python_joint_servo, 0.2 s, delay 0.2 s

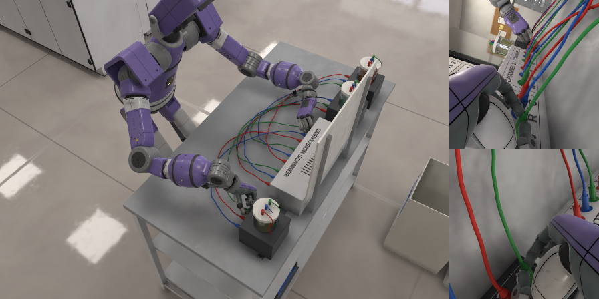R joints 66 40 -29 84 55 -70 -90, 630 -300 41, 62 -37 -69, 5 90 -44, 0, tips 19 36 105, 19 57 107, 7 45 63, -10 43 56. L joints 59 24 -10 71 87 -67 -104, 631 157 43, 60 -32 -73, 4 93 -37, 0, tips 19 -36 106, 19 -56 107, 6 -45 63, -10 -43 56. Torso joints 433. Base. Camera 1012 -948 1331, -38 51 -78, 83 56 -3
right.servo_j([1.149, 0.707, -0.511, 1.463, 0.959, -1.218, -1.575])
right.gripper.move(0.000)
right.move_thumb(0.019, 0.036, 0.105)
right.move_index(0.019, 0.057, 0.107)
right.move_middle(0.007, 0.045, 0.063)
right.move_ring(-0.010, 0.043, 0.056)
left.servo_j([1.028, 0.417, -0.182, 1.243, 1.513, -1.173, -1.811])
left.gripper.move(0.000)
left.move_thumb(0.019, -0.036, 0.106)
left.move_index(0.019, -0.056, 0.107)
left.move_middle(0.006, -0.045, 0.063)
left.move_ring(-0.010, -0.043, 0.056)
torso.move(0.433)
base.move(0.000, 0.000, 0.000)

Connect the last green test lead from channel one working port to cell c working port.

right.servo_j([1.178, 0.684, -0.518, 1.411, 0.953, -1.206, -1.596])
right.move_thumb(0.021, 0.055, 0.095)
right.move_index(0.023, 0.037, 0.092)
right.move_ring(-0.010, 0.044, 0.056)
left.servo_j([1.068, 0.404, -0.188, 1.177, 1.512, -1.172, -1.836])
left.move_thumb(0.021, -0.057, 0.092)
left.move_index(0.023, -0.037, 0.094)
